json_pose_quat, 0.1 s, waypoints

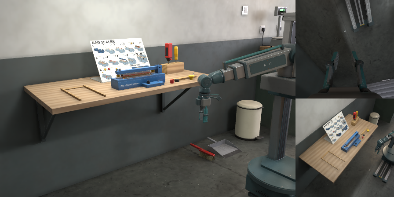R 512 -245 649, 0 0 -100, 34 94 0, 36. Base. Camera 1687 866 1227, -55 -79 -27, -82 58 -1
{"arm": {"position": [0.512, -0.245, 0.649], "rotation": [0.002, -0.173, -0.985, 0.001], "gripper": 0.036}, "base": [0.000, 0.000, 0.000]}

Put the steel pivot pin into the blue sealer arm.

{"arm": {"position": [0.512, -0.245, 0.621], "rotation": [0.001, -0.170, -0.985, 0.001]}}
